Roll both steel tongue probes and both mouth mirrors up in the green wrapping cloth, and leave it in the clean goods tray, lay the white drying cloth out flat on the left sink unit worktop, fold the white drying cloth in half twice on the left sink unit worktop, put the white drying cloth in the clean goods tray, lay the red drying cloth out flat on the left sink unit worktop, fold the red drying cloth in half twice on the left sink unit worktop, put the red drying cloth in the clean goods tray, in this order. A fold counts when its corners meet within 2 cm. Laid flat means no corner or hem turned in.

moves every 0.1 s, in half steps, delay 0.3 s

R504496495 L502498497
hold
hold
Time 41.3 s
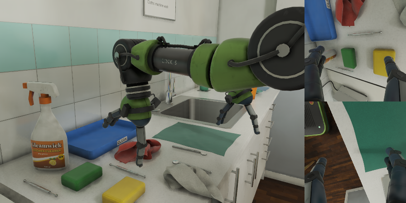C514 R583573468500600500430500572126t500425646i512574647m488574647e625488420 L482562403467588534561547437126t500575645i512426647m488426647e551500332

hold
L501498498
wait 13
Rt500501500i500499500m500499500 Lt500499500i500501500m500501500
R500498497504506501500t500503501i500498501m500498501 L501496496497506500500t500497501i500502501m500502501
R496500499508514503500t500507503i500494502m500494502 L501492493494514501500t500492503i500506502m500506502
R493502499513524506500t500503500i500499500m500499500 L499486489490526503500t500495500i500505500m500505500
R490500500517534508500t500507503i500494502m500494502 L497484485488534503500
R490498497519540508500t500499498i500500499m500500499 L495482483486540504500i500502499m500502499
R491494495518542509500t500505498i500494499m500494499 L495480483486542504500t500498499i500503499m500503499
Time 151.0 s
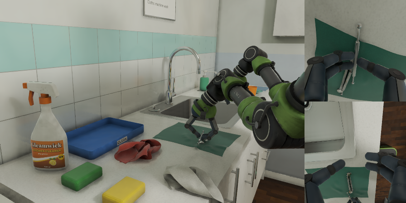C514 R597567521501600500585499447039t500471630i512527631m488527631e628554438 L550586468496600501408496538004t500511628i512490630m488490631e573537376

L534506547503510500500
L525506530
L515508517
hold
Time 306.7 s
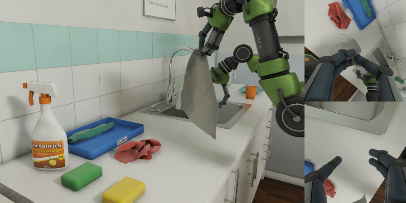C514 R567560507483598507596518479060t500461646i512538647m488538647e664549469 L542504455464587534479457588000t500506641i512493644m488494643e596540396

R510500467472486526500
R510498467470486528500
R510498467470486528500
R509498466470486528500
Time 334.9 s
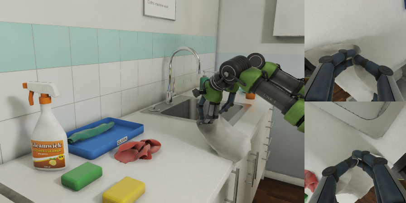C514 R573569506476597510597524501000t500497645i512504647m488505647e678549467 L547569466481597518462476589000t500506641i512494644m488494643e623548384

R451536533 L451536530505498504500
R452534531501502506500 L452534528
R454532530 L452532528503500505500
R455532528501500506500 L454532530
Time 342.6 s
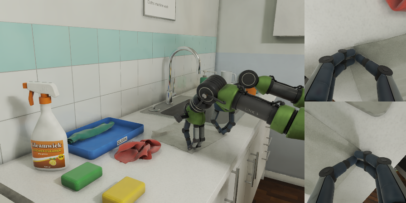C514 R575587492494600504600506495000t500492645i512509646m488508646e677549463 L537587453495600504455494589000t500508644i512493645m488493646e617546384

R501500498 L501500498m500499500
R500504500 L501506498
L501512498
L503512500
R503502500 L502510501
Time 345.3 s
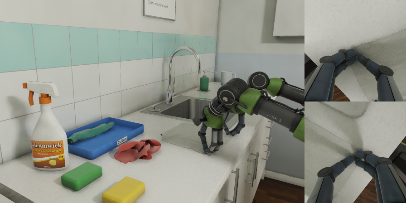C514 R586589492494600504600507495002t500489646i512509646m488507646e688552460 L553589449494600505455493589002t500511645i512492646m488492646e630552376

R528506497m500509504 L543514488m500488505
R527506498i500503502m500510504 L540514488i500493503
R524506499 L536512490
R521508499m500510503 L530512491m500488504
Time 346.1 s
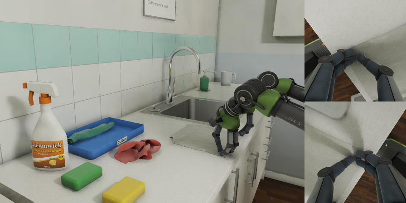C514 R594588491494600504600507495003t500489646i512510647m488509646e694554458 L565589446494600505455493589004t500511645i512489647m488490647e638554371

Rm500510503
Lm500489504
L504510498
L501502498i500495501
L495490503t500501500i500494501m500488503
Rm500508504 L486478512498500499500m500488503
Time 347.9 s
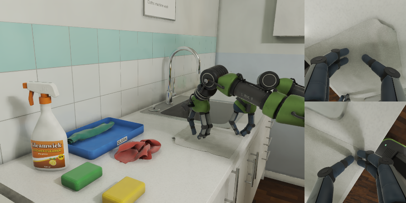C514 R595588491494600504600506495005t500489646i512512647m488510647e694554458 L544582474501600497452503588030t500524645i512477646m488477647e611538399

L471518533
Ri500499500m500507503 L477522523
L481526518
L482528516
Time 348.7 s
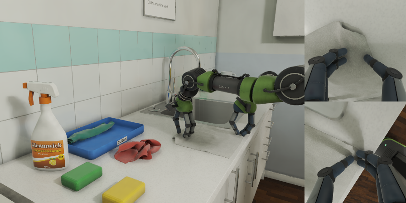C514 R595588491494600504600506495004t500489646i512510647m488510647e695554458 L533588486502600496452505587036t500527645i512474647m488474646e600523411

Rm500507503
Lt500504501
L500508497498500499500
Lt500505502
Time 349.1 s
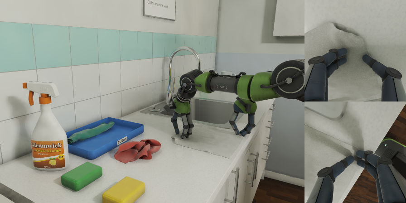C514 R595588491494600504600506495004t500489646i512510647m488510647e695554458 L532589487502600497452504587033t500524644i512474647m488474646e599521412

Lt500506502
hold
Lt500507502
L502508497
L502506497t500507502
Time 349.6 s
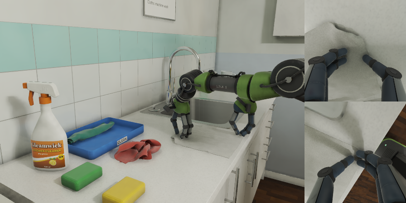C514 R595588491494600504600506495004t500489646i512510647m488510647e695554458 L531589487502600497452504587034t500526645i512474647m488474646e598520413

Rm500508503 Lt500507502
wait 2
L504508495t500499500i500502500m500502500
L505508494496500499500t500492498i500506499m500506499
L506508492t500484495i500511497m500511497
L507508491t500476491i500517494m500517494
L507506491t500479491i500517494m500517494
L507502491497500498500t500486494i500513496m500513496
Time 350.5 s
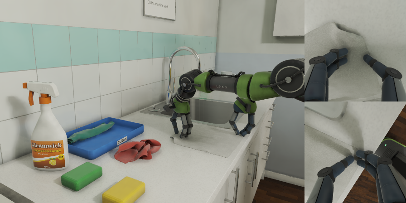C514 R595588491494600504600506495004t500489646i512510647m488510647e694554458 L531589487502600496451504587025t500521644i512479646m488479646e598520413

L507502491t500492498i500509498m500509498
L506502492497500498500t500497501i500505500m500504500
L505504491t500515509i500490506m500490506
L505502491496500499500t500509506i500495504m500495504
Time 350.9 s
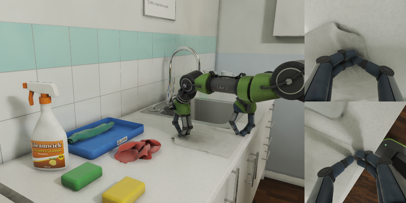C514 R595588491494600504600506495004t500489646i512510647m488510647e695554458 L532590486503600494452506587000t500502637i512494641m488494641e599521412

L505504491t500509506i500494504m500494504
L507508491494500498500t500503502i500498501m500498501
L507510491494500495500t500494498i500506498m500506498
L507510491492500494500t500485492i500514494m500513494
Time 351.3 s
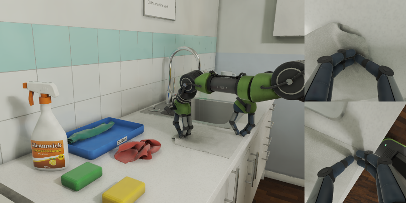C514 R595588491494600504600506495004t500489646i512510647m488510647e695554458 L533589485503600493452508587000t500508642i512491645m488490645e599521412

L506510489t500484492i500515494m500514494
L505506494495500496500m500511495
Lm500509496
R500500500500500500500 L501500498500500500500t500508506i500495504m500495504
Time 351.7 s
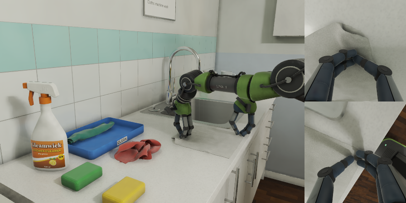C514 R595588491494600504600506495004t500489646i512510647m488510646e695554458 L533590484506599490452512587000t500502640i512496642m488496642e598520413

Lt500507506i500497504m500497504
L501500498t500505505
Lt500502503i500500502m500500502
Rm500506502 Lt500500503i500501502m500502502
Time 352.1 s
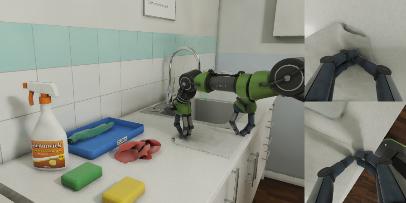C514 R595588491494600504600506495004t500489646i512510647m488511647e694554458 L533589484506599489452512587000t500504642i512496644m488495644e598520413

Rm500505502 Lt500499502i500502501
L502504497t500498502i500503501m500504501
Rm500504502 L504500495t500499499i500502499m500502499
Rm500503501 L504492495499500502500t500489494i500510495m500510495
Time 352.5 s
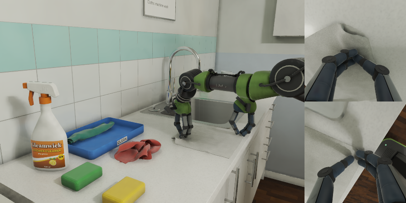C514 R595588491494600504600506495005t500489646i512510647m488512648e694554458 L533589484506599489452512587000t500503645i512496647m488495647e598520413

L505480497499500507500t500480488i500518491m500517491
Rm500502501 L505466497498502516500t500477485i500520489m500520489
L509456495496502528500t500478487m500519490
Rm500501501 L512450494494502533500t500480487
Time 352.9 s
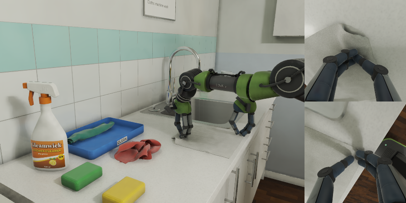C514 R595588491494600504600506495005t500489646i512510647m488512647e694554458 L533588484505599489452512587000t500501644i512497646m488497646e599521412

L513448493495502539500i500518490
R501502498m500501501 L511452493494502536500t500506502i500498500m500498500
Rm500501501 L509460495495502532500
L507472495495502522500
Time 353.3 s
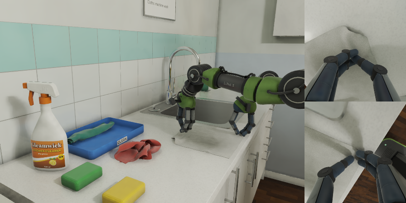C514 R595588491494600504600506495005t500489646i512510647m488512647e695554458 L534580483488598487451506587000t500499643i512498646m488498646e606529410

Rm500501500 L505484497t500490495i500509496m500509496
Rm500501500 Lt500485492i500513494m500513494
Rm500500499
Rm500500501 Lt500492495i500508496m500508496
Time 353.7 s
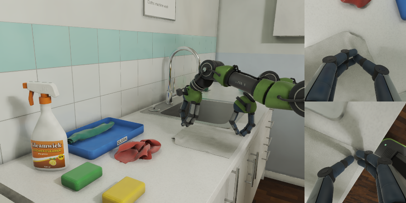C514 R595588491494600504600506495005t500489646i512510647m488511647e695554458 L535575482474595485452501588000t500503644i512497646m488496646e612533408

Rm500500501 Lt500493497i500507497m500507497
Rm500500501
Lt500490495i500509496m500509496
Lt500494497i500506497m500506497
Lt500496498i500505498m500505498
hold
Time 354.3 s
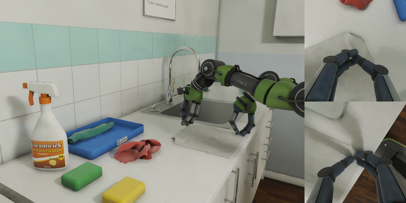C514 R595588491494600504600506495004t500489646i512510647m488510647e695554458 L535575482473595485452501588000t500502644i512497646m488497646e612533408

Lt500494497i500506497m500506497
Lt500495497i500505497m500506497
Rm500501500
Lt500493497i500507497m500507497
Lt500488494i500511495m500511495
hold
Lt500493497i500506497m500507497
Lt500496498i500504498m500505498
Lm500504498
Lt500497498i500504498
Lt500495498i500505498
Lt500494497i500506497m500506497
Lt500492496i500508496m500508496
Lt500494497i500506497m500506497
Lt500493497i500507497m500507497
Lt500492496i500508496m500508496
Rm500500501 Li500507496m500507496
Lt500494497i500506497m500506497
Lt500493497i500507497m500507497
Rm500501500 Lt500491495i500509496m500509496
Lt500492496i500508496m500508496
Lt500494497i500506497m500506497
Lt500494497i500507497m500507497
Lt500493497
hold
Lt500494497i500506497m500506497
Lt500496498i500504498m500504498
Lt500497498
Lt500496498i500505498m500505498
Lt500494497i500506497m500506497
Lt500492496i500508496m500508496
Rm500502501 Li500507496m500507496
Lm500508496
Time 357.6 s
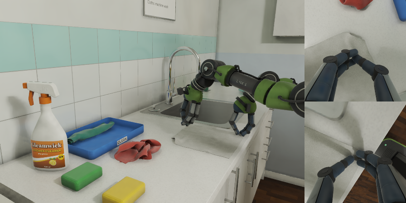C514 R595588491494600504600506495004t500489646i512510647m488510647e695554458 L535575482473595485452501588000t500501643i512498646m488498646e612533408

Lt500492496i500508496m500508496
Lt500490495i500509496m500509496
hold
Lt500491495
Lt500494497i500507497m500507497
hold
hold
Lt500494497i500506497
Lm500506497
hold
Li500507497m500507497
Rm500502502
hold
Li500506497m500506497
Lt500495498
hold
Rm500503501
Lt500496498i500505498m500505498
Rm500503500
hold
Li500504498m500504498
Lt500497499
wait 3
Li500503498m500503498
Lt500498498
Lt500497498i500504498m500504498
Lt500493496i500507496m500508496
Rm500502502 Lt500486492i500513493m500513493
hold
Lt500486492m500513493
Lt500486492i500513493
hold
Lt500487493i500512494
Lm500512494
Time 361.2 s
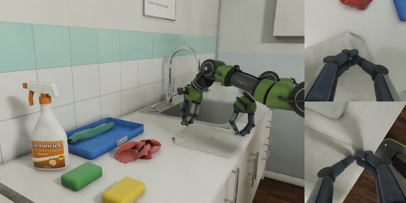C514 R595588491494600504600506495004t500489646i512510647m488510646e695554458 L535575482473595485452501588000t500500643i512498646m488498646e612533408

Rm500502501
Lt500489494i500511495m500511495
hold
Lt500490495i500510495m500510495
Rm500503500 Lt500492496i500509496m500509496
Li500508496m500508496
Lt500493497i500507497m500507497
Lt500494497
Rm500502501 Li500506497m500506497
Lt500496498i500505498m500505498
hold
Lm500505497
Lm500505497
hold
Lt500494497i500506497m500506497
Li500507497m500507497
Rm500501502
Lt500493497
Lt500495497i500506497m500506497
Lt500495498i500505497m500505497
Lt500496499m500505498
R501500498t500499500i500501500m500503501 L502498497502500501500t500495497m500506497
R501494498499500502500 L514496483507500498500t500499499i500502499m500502499
R501484498t500497500i500503500m500506500 L529492467515502494500t500504501i500498500m500499500
R501468498498500506500m500506500 L549488442525504491500t500516502i500487500m500487500
R501456498497500508500t500497500i500503500m500504499 L566482420533506488500t500508502i500494500m500494500
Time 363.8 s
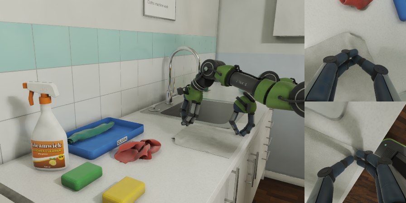C514 R595588491494600504600506495004t500489646i512510647m488510647e695554458 L535575482473595485452500588000t500501643i512498646m488497646e612534407

R504454498497500510500t500493500i500507500m500505499 L577480406540508485500t500515502i500487501m500487501
R505456497496500512500t500496500i500504500m500502499 L580480402541508484500t500504501i500496501m500495501
R508466496498500516500t500489500i500511500m500509500 L579484407541508487500t500512500i500488500m500488500
R509472495499500520500t500497500i500504500m500503500 L573488415537506489500t500503500i500496500m500496500
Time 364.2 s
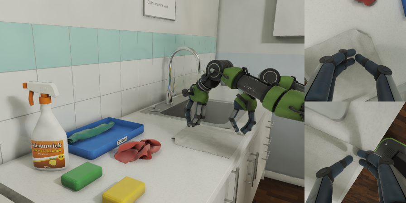C514 R595584491491600502599509495012t500486646i512513647m488515647e695554458 L543573473478598499454490588004t500511645i512490646m488490646e620544393

R512478494500500523500t500490500i500511500m500510500 L563498427531504496500t500511500i500489500m500490500
R511480493501500524500t500497500i500503500m500503500 L551506438526502503500t500503500i500496500m500497500
R512480494501500524500t500489500i500511500m500511500 L545514446522502507500t500511500i500489500m500489500
R512482494501500524500t500497500i500503500m500503500 L540516450523502510500t500503500i500497500m500497500
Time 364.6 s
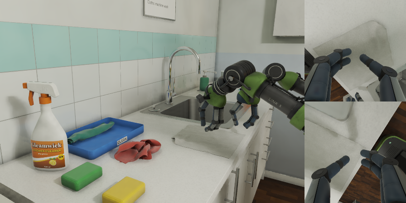C514 R596578491482598501598518495027t500477646i512521647m488521647e699555457 L555571459485596522456474586021t500520646i512482646m488481646e632553375

R518492494500500528500t500490500i500510500m500511500 L538516451521500512500t500510500i500490500m500489500
R525504491502500532500t500497500i500503500m500503500 L537516450521500512500t500503500i500497500m500497500
R530514491501500537500t500490500i500511500m500511500 L537516450521500512500t500511500i500489500m500489500
R535522492500500538500t500497500i500503500m500503500 L538518451520500511500t500503500i500497500m500497500
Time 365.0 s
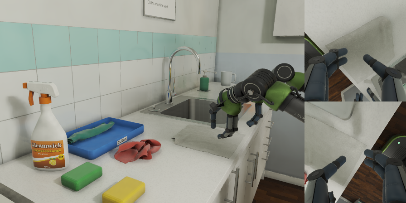C514 R597575490469595502595531495042t500470646i512529647m488529647e707555454 L562573450482592535458461582037t500528646i512474647m488474647e645555364

R529534495501500534500t500490500i500511500m500510500 L534522453520498511500t500510500i500489500m500489500
R522548497502500527500t500484500i500516500m500516500 L531530458518498509500t500515500i500484500m500484500
R512564501502502517500t500477500i500523500m500524500 L520554472t500523500i500476500m500476500
R503572502t500480499i500520499m500520499 L508574486508500503500t500522500i500478500m500478500
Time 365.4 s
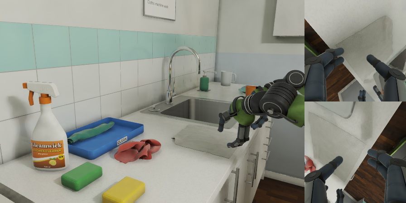C514 R601577488451587502587549496057t500462646i512537647m488537647e720555447 L568576443477586545461449577052t500536646i512466647m488466647e658555354

R496568505t500488499m500513499 L498580496
R493558505 L494574501
R493546505i500502500m500502500 L492562504
R495538503 L493550505
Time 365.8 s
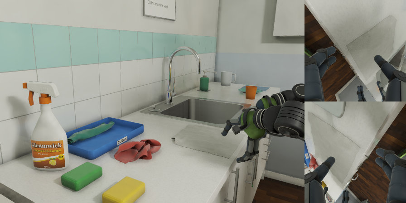C514 R602587488443582503582557496102t500440646i512559647m488559647e724554444 L570584439474582551463443573099t500558646i512443647m488443647e664554351

R496530502 L495538503
R498524503 L498528503
R499514502 L499518502
hold
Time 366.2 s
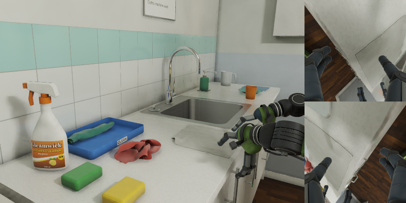C514 R601595489443582504582557496108t500437645i512562647m488562646e723554445 L569595439474582551463442573107t500563646i512439647m488439647e662554352

R501502498
hold
L501498498
hold
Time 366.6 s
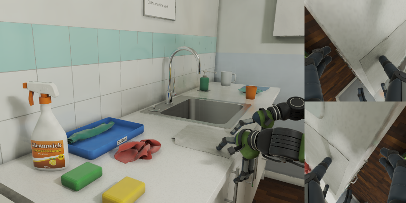C514 R601597490443582504582558496108t500437645i512562647m488562646e722554445 L568598440474582551463442573107t500563646i512439647m488439647e662554352

hold
hold
R500500500
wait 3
L503500500
R503502500 L503506500
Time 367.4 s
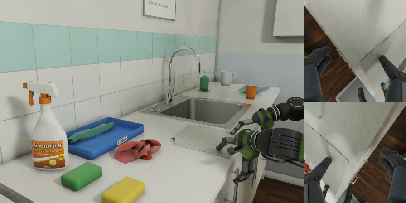C514 R600598490443582504582558496108t500437645i512562647m488562646e722555445 L568598440474582551463442573107t500563646i512439647m488439647e662554352

R503506500 L503512500
L501514498
R501502498 L501514498
L501514498
R501500498 L501514498t500497500
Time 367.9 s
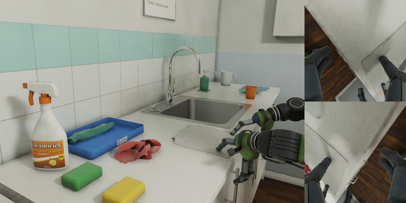C514 R601598490442582504582558496109t500437645i512562647m488562646e722554445 L568599440474581552463442573109t500564645i512439647m488439647e662554352

R505502497t500501501 L507512495t500495501
R511502493 L512508491
R517502488 L519506489t500492502
R522502485 L524508486t500490502
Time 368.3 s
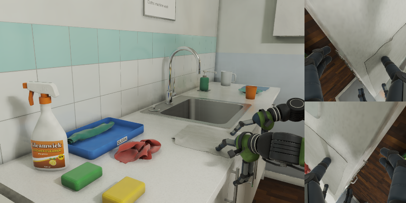C514 R601599490442582504582558496109t500436645i512562647m488562646e722554445 L568600440473581552463441572112t500568644i512439647m488439647e662554352

R525502484t500503501 L528508484t500489503
R528502484t500504501 L530508481t500488503
R528502484 L530510481t500488503
R528502484t500505501 L530510481t500487503
